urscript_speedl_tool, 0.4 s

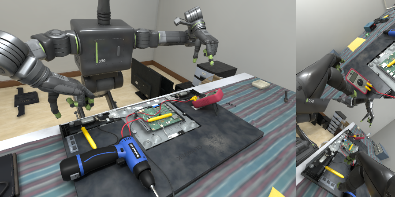R -205 317 416, 4 100 2, 81 -4 58, 70, tips 15 5 124, 24 90 125, 7 90 125, -10 41 66, -21 39 60. L 263 226 709, 10 97 -24, -39 26 89, 69, tips 15 12 123, 15 -101 125, 6 -43 74, -10 -40 66, -21 -39 60. Camera 477, 4 53 85, 100 -8 0

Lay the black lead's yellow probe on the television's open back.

speedl(in_tool([0.018, -0.041, -0.071, -0.12, -0.03, 0.27]), a=5) # right
rq_move(34) # right
set_thumb([0.000, -0.019, 0.001]) # right
set_index([0.000, 0.015, 0.001]) # right
set_middle([0.000, 0.016, 0.001]) # right
set_ring([0.000, 0.000, 0.000]) # right
set_little([0.000, 0.000, 0.000]) # right
speedl(in_tool([0.000, 0.000, 0.000, 0.00, 0.00, 0.00]), a=5) # left
rq_move(70) # left
set_thumb([0.000, 0.000, 0.000]) # left
set_index([0.000, 0.000, 0.000]) # left
set_middle([0.000, 0.000, 0.000]) # left
set_ring([0.000, 0.000, 0.000]) # left
set_little([0.000, 0.000, 0.000]) # left
